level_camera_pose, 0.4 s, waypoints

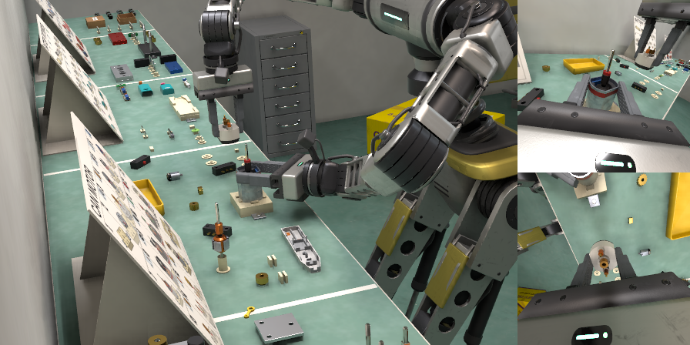R -103 524 1566, 0 100 0, -96 0 -28, 39. L -60 569 1434, -90 3 44, 44 0 90, 49. Base. Camera 642, -3 37 93, 100 8 0
R474631642500600500404500472039 L485642608410503544544500590049 B500500500

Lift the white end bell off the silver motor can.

R474648643501600499404500472029 L485643608410504544544500590039
